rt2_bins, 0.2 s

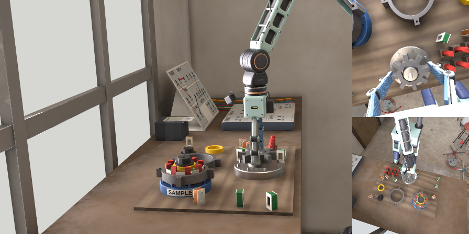R 426 178 65, 0 0 -100, 0 -100 0, 106. Base. Camera 272 1652 495, 26 -95 -20, -97 -25 -6

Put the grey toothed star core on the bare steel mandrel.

0 128 128 122 128 128 128 79 128 128 128
